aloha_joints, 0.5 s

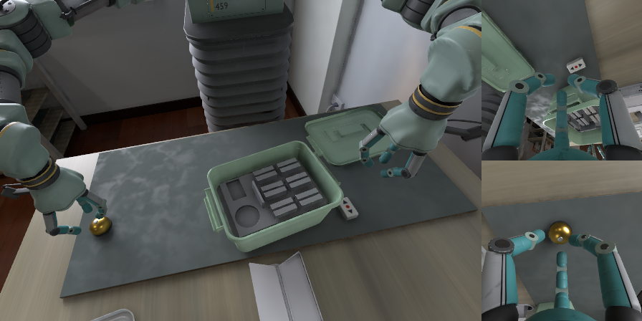R joints 87 48 -104 66 -111 88 24, 573 -419 72, 0 0 -100, -85 52 0, 37, tips 0 -37 146, 18 11 147, -18 10 147. L joints 81 31 -74 66 -137 121 2, 600 229 154, -8 -8 -99, 98 15 -9, 23, tips 0 20 146, 17 -10 146, -17 -10 146. Torso joints 332. Base. Camera 877 -65 554, -64 2 -76, 12 99 -7
[1.417, 0.536, -1.297, 1.157, -2.389, 2.114, 0.035, 0.17, 0.000, 0.020, 0.146, 0.017, -0.010, 0.146, -0.017, -0.010, 0.146, 1.520, 0.845, -1.822, 1.160, -1.938, 1.533, 0.411, 0.26, 0.000, -0.037, 0.146, 0.018, 0.011, 0.147, -0.018, 0.010, 0.147, 0.332, 0.000, 0.000, 0.000]

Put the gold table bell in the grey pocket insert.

[1.394, 0.502, -1.286, 1.072, -2.380, 2.070, 0.003, 0.33, 0.000, 0.033, 0.146, 0.028, -0.017, 0.146, -0.028, -0.016, 0.146, 1.505, 0.835, -1.818, 1.143, -1.935, 1.520, 0.410, 0.44, 0.000, -0.039, 0.146, 0.034, 0.020, 0.147, -0.034, 0.019, 0.147, 0.332, 0.000, 0.000, 0.000]
